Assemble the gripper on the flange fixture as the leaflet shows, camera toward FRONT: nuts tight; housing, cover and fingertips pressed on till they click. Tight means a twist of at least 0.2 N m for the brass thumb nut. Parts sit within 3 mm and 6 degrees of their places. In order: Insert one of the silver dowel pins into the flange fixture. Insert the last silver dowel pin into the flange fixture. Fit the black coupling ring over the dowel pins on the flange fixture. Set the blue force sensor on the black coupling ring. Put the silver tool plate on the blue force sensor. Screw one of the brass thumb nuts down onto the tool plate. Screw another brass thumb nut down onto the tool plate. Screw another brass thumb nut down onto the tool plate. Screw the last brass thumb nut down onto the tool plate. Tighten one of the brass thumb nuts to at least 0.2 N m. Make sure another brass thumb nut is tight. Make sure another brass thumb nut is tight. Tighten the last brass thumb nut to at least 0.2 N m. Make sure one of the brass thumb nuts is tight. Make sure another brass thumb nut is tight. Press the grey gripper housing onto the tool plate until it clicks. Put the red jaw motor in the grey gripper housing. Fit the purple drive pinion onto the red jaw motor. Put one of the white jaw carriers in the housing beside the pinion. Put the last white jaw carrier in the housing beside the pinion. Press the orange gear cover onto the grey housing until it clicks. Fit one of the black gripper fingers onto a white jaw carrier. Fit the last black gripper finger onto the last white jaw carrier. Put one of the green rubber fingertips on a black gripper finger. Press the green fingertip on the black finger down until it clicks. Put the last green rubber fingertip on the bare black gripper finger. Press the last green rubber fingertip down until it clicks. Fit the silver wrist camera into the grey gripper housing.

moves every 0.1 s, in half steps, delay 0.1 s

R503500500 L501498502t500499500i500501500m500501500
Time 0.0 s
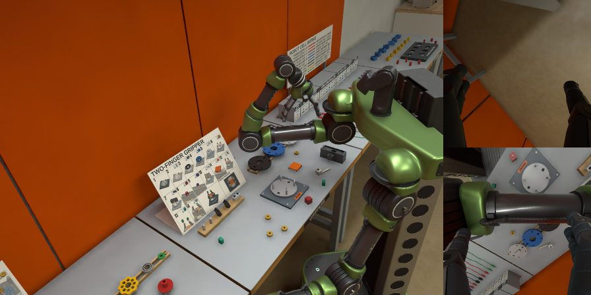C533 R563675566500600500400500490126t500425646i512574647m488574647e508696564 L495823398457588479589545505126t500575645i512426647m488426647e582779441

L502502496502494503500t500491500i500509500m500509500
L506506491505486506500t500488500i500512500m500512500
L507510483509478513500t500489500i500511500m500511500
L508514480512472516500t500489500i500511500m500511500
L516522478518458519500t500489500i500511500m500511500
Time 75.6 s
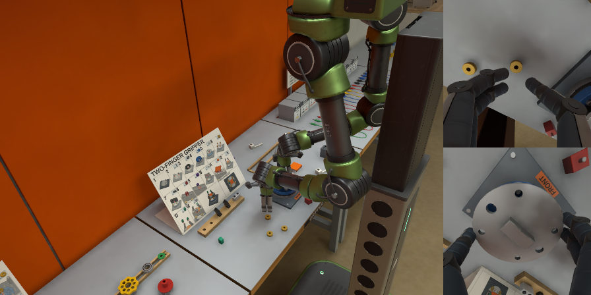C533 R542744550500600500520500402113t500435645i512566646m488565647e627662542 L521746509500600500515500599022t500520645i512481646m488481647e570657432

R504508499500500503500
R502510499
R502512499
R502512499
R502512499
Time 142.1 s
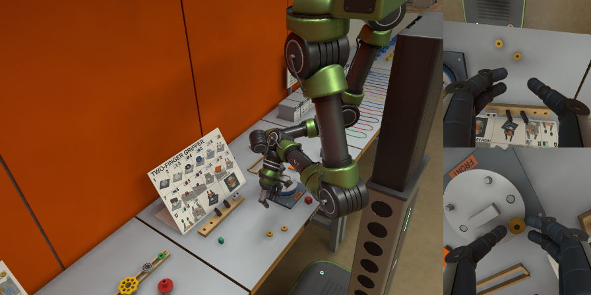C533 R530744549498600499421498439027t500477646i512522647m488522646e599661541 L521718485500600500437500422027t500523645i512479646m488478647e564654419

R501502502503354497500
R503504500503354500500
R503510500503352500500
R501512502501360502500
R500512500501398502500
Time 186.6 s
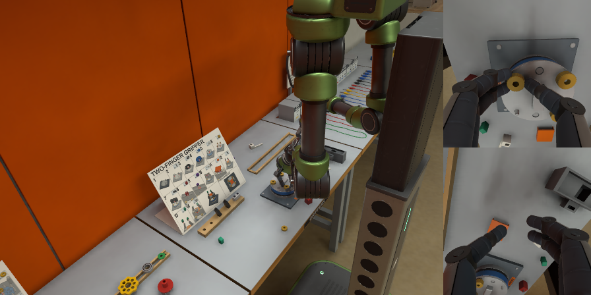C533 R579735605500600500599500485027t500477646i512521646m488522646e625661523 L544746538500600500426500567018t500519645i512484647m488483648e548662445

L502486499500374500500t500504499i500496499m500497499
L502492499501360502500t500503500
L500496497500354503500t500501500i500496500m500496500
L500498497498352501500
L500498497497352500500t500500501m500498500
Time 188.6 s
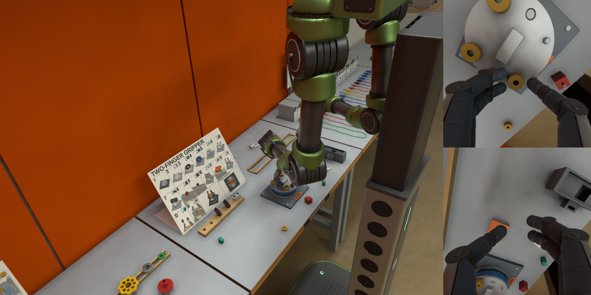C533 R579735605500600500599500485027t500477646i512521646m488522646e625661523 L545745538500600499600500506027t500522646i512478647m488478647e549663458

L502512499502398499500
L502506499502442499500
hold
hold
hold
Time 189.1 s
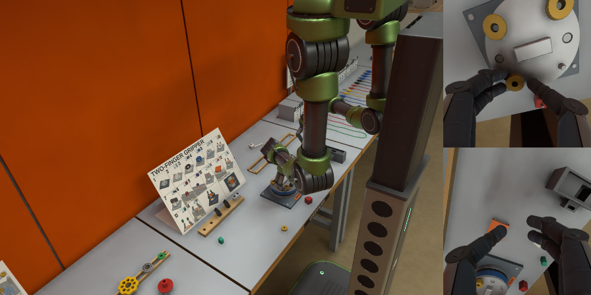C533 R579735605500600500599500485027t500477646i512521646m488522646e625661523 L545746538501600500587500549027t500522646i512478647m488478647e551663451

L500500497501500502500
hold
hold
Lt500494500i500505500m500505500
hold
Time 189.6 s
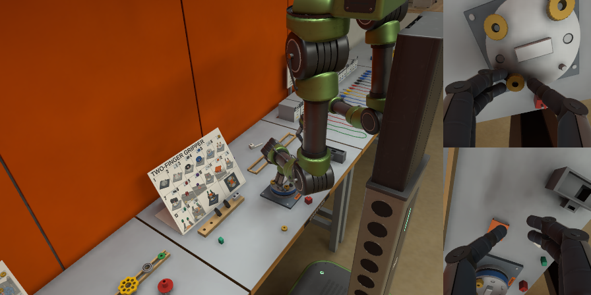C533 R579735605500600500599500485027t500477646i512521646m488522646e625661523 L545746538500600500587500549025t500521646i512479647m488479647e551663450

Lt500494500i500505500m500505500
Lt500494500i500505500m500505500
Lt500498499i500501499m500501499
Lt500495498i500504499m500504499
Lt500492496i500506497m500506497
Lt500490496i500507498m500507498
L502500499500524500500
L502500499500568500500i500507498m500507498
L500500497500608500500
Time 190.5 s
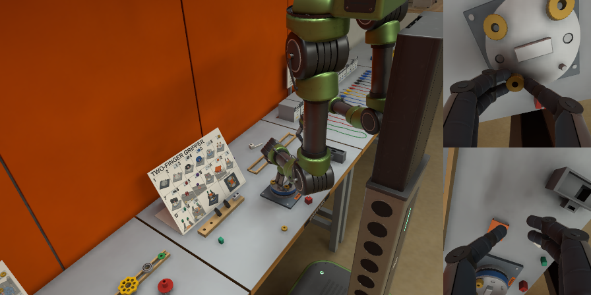C533 R579735605500600500599500485027t500477646i512521646m488522646e625661523 L545747538500600500590500544016t500516645i512483647m488483647e550663452

L500498497500634500500
L500498497500644500500
L500498497499648498500
L499498498500648500500
L499498498500648500500
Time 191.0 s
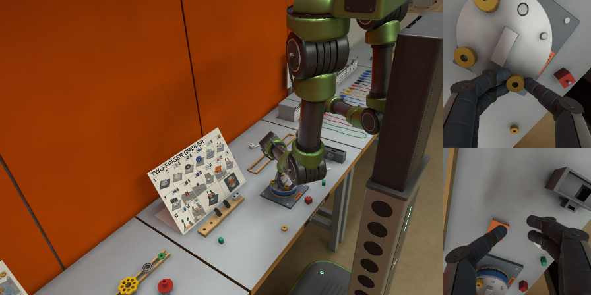C533 R579735605500600500599500485027t500477646i512521646m488522646e625661523 L545747537499600501590501457014t500516645i512484646m488484646e547662466

L499498498503648503500
L500498497508648507500
L499498498507648505500
L499498498497648503500i500504498
L498498501490648503500
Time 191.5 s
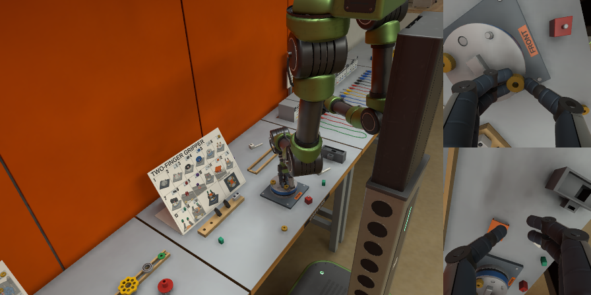C533 R579735605500600500599500485027t500477646i512521646m488522646e625661523 L544747537500600505511505401015t500516645i512485646m488484646e549662470

L500498503491650505500
L500500503494650505500
L500500503498650504500
L500498500500650503500
L501498502501650502500
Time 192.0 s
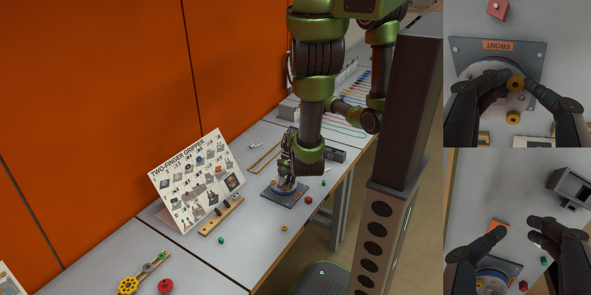C533 R579735605500600500599500485027t500477646i512521646m488522646e625661523 L544747537501600500421500438015t500517645i512485646m488484646e551662466

L501498502501650502500
L501500502501650502500
L501500502501650502500
L503500500503650500500
L501498502503624500500
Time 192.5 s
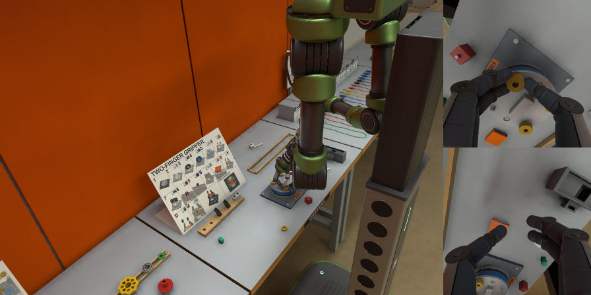C533 R579735605500600500599500485027t500477646i512521646m488522646e625661523 L544747538501600499406501534015t500517645i512485646m488484646e549663450

L503498500504582502500
hold
hold
hold
hold
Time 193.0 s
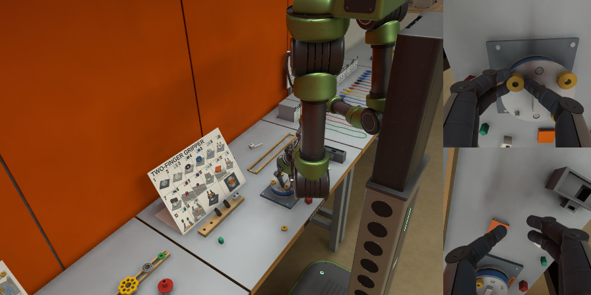C533 R579735605500600500599500485027t500477646i512521646m488522646e625661523 L544747538499600500431500572015t500516645i512484646m488484646e548662444

L502494499502496499500t500493498i500504499m500504499
L502490499502486499500t500498500i500501500m500501500
L502486499500448500500t500501500i500499500m500499500
L502482499500408500500t500502500i500498500m500498500
L502486499500374500500t500503499i500497499m500497499
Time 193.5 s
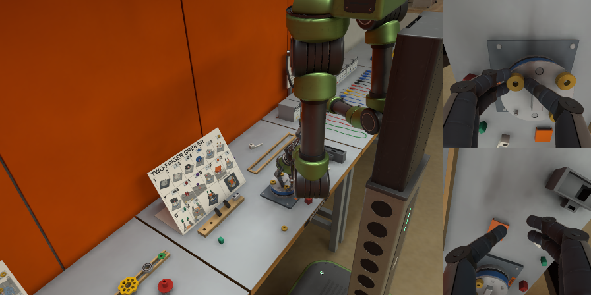C533 R579735605500600500599500485027t500477646i512521646m488522646e625661523 L544746538500600500422500562018t500518646i512483646m488482647e548662447

L500490497500360500500t500503500i500496500m500497500
L500496497498354501500t500502500i500498500
L500498497498354501500t500502500i500498500m500498500
L500498497498352501500
L502498496498352501500i500499501
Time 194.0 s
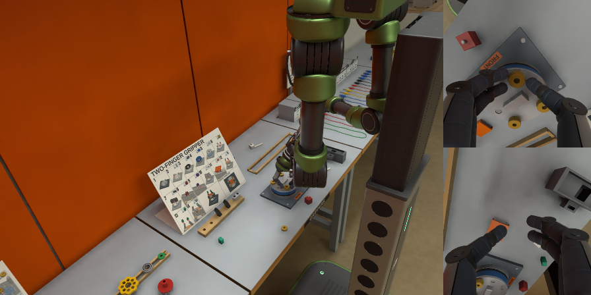C533 R579735605500600500599500485027t500477646i512521646m488522646e625661523 L544744538501600501404501472025t500522646i512480646m488479647e550663462

L501498494503352497500t500501500
L501498494507354497500
L501498494512354493500
L501498494514354492500
L502498496507354492500
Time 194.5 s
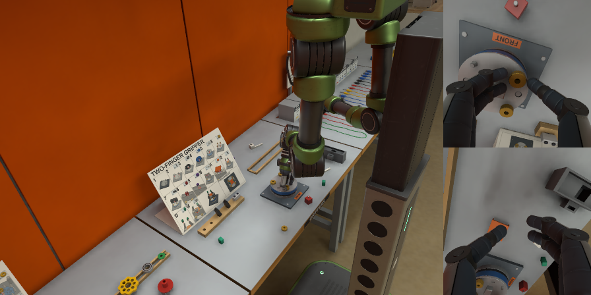C533 R579735605500600500599500485027t500477646i512521646m488522646e625661523 L544744538500600507473507404027t500523646i512479647m488479646e549662468

L503498497495354491500
L503498500487354490500
L503498500482354491500
L503498500487354493500
L502498499493354495500
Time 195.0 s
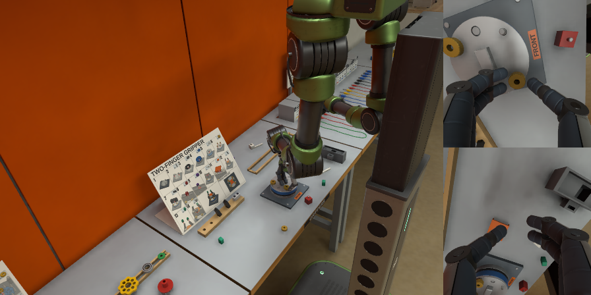C533 R579735605500600500599500485027t500477646i512521646m488522646e625661523 L545744538499600502567503425027t500523646i512479647m488479646e547662468

L502502499497354497500
L503506497500354497500
L502510499502354499500
L502514499502360499500
L500510500502398499500
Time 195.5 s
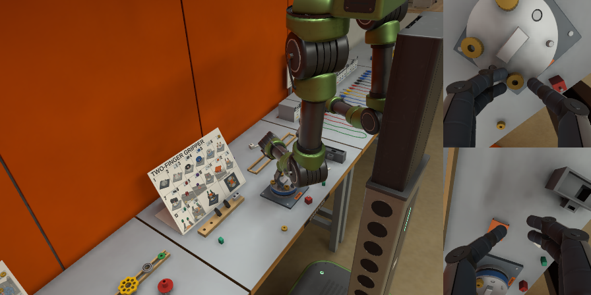C533 R579735605500600500599500485027t500477646i512521646m488522646e625661523 L545745538500600499599500516027t500523646i512479647m488479646e550663455

L502506499503442500500
hold
hold
L499500498501498502500
hold
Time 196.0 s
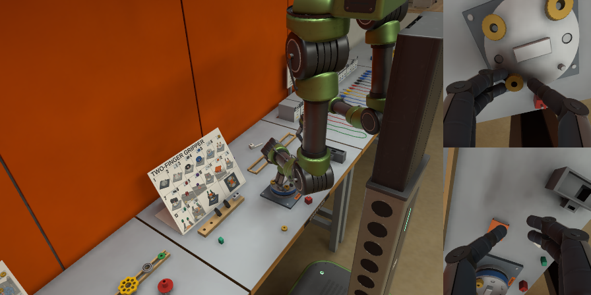C533 R579735605500600500599500485027t500477646i512521646m488522646e625661523 L545747538500600500587500549027t500523646i512479647m488479646e551663451

L500500497
hold
Lt500495500i500506500m500505500
hold
Lt500495500i500506500
Lt500495500i500501499m500499500
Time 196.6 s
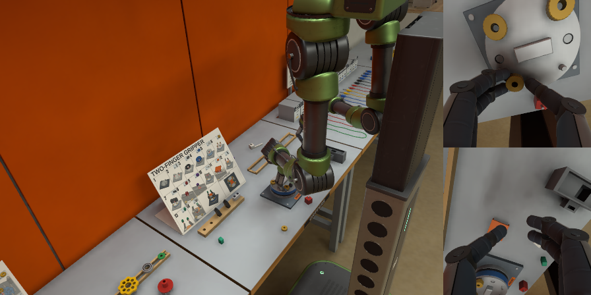C533 R579735605500600500599500485027t500477646i512521646m488522646e625661523 L545747538500600500587500549019t500518646i512482647m488482647e551663450

Lt500495500m500499500
Lt500497499i500504499m500503499
Lt500495497i500508498m500506498
Lt500492496i500511497m500509497
L500500497500524500500m500508498
L500498497500568500500i500509497m500507498
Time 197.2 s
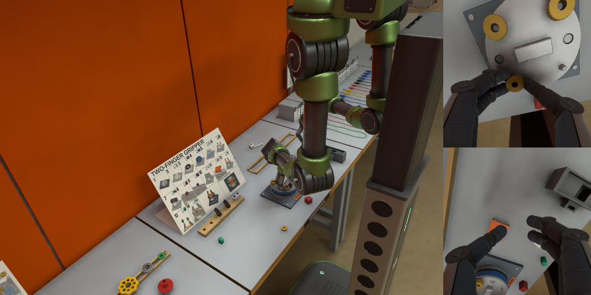C533 R579735605500600500599500485027t500477646i512521646m488522646e625661523 L545747538500600500588500548016t500516645i512484647m488483646e551663451

L503498497500610500500
L502498499500634500500m500505498
L502498499499644498500
L500498497499646498500
L500498497499648498500
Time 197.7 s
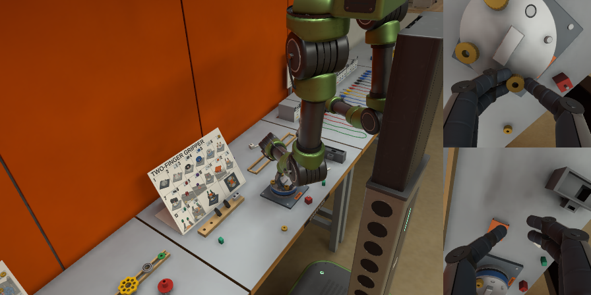C533 R579735605500600500599500485027t500477646i512521646m488522646e625661523 L545747538499600501594501466016t500517645i512484647m488483646e548662464

L500498497501648502500
L500498497504648505500i500504499m500505499
L499498496508648507500
L499498498505648506500i500504499
L499498498495648504500
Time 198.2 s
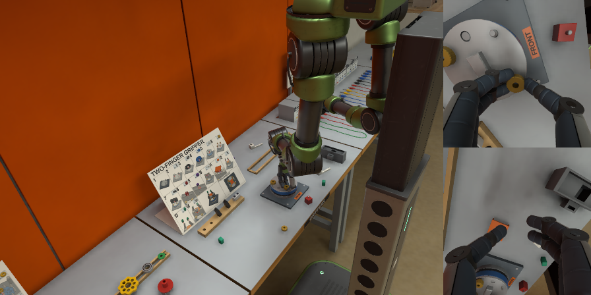C533 R579735605500600500599500485027t500477646i512521646m488522646e625661523 L544747537500600505521505402014t500516645i512486646m488483646e548662470

L498500501490648503500
L498500501490648503500
L498498501494648502500
L498498501498650504500
L498500501500650503500
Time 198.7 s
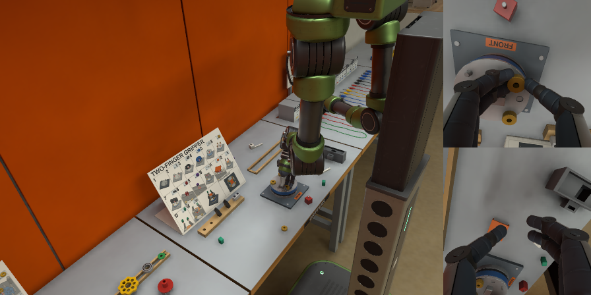C533 R579735605500600500599500485027t500477646i512521646m488522646e625661523 L544747537501600500428501430014t500517645i512487646m488484646e550662468

L498500501501650502500
L500500503501650502500
L500500503503650500500
L501500504503650500500
L503500503503648500500
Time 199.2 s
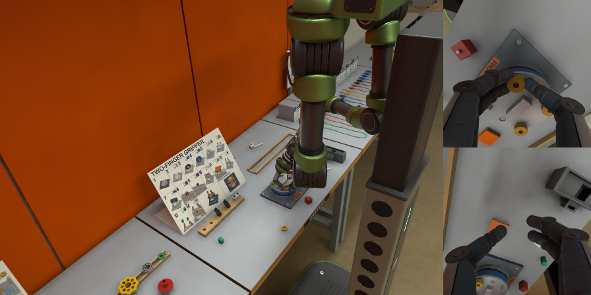C533 R579735605500600500599500485027t500477646i512521646m488522646e625661523 L544747537501600498403502525013t500516645i512487646m488485646e549663453

L503498503504624502500t500492497
L501498502506580501500t500493498i500504498
L503498500506540501500m500503499
hold
Lt500495498m500503499
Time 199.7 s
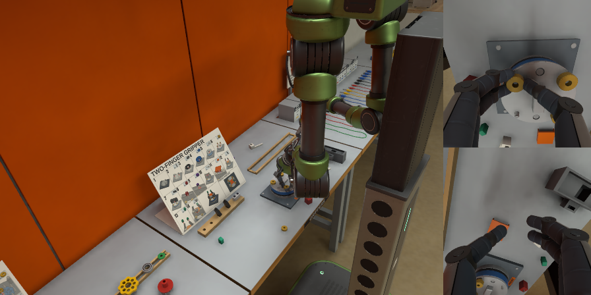C533 R579735605500600500599500485027t500477646i512521646m488522646e625661523 L544747538500600499431500572011t500515645i512488646m488486645e549662445

Lt500493497
Lt500494498i500504499m500503499
L503494500500496500500t500498500i500502500m500502500
L503490500500486500500t500500499i500500499m500500499
L502486499500448500500t500501500i500499500m500499500
L502484499500406500500t500502499i500498499m500498499
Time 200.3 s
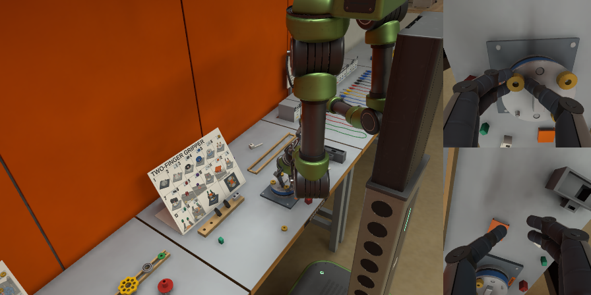C533 R579735605500600500599500485027t500477646i512521646m488522646e625661523 L544747538500600500428500570017t500518646i512485647m488484646e548662445

L502484499500374500500t500502499i500497499m500497499
L502490499500360500500t500503500i500495500m500496500
L502494499500354503500t500503500i500494500
L500498497500352503500i500496501
L500498497498352501500
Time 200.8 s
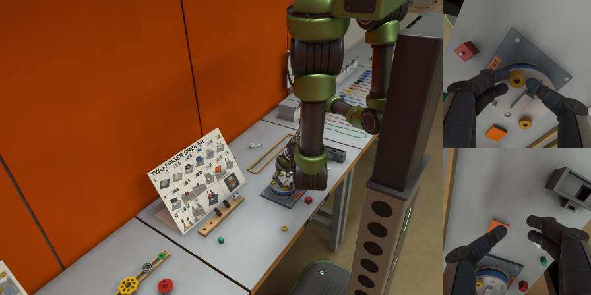C533 R579735605500600500599500485027t500477646i512521646m488522646e625661523 L544745538501600501400501492025t500522645i512479646m488480646e550663459

L499498496498352501500
L499498496503352497500
L501498494507352497500
L502498493513354494500
L502498493514354492500
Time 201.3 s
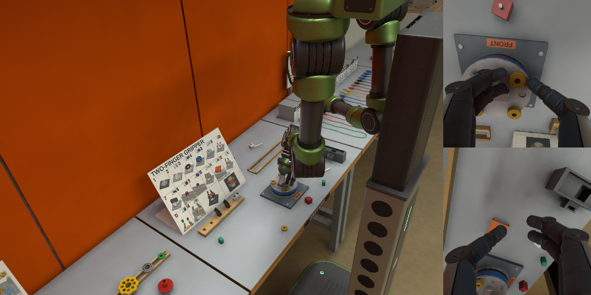C533 R579735605500600500599500485027t500477646i512521646m488522646e625661523 L544745538500600505454504411027t500523645i512478647m488479646e550662468

L502498496507354492500
L502498499495354491500
L503498500487354490500
L503498500482354491500
L503498500487354493500
